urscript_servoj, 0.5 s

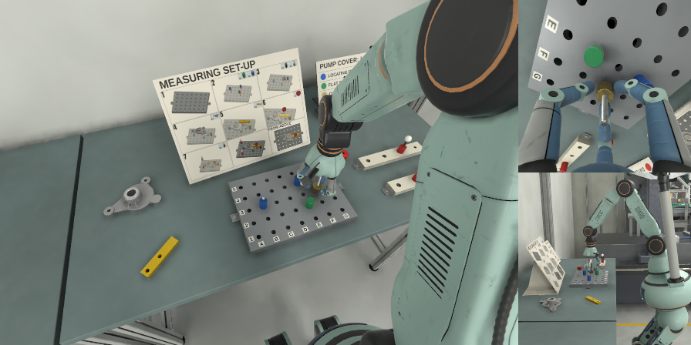R joints 13 15 120 3 36 -19, 381 -91 48, 0 0 -100, 100 6 0, 32, tips 0 -24 147, 21 12 146, -21 12 147. Torso joints 262. Base. Head -18 52. Camera 45 187 624, 59 -19 -79, -31 -95 0
servoj([0.2276, 0.2629, 2.0960, 0.0580, 0.6341, -0.3337])
rq_move(197)
set_thumb([0.000, -0.024, 0.147])
set_index([0.021, 0.012, 0.146])
set_middle([-0.021, 0.012, 0.147])
set_torso([0.262])
set_base([0.000, 0.000, 0.0000])
set_head([-0.3106, 0.9072])

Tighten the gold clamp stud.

servoj([0.2303, 0.2641, 2.0938, 0.0656, 0.6382, -1.4377])
set_thumb([0.000, -0.025, 0.147])
set_middle([-0.020, 0.012, 0.147])
set_base([0.000, 0.000, -0.0002])
set_head([-0.3081, 0.9070])
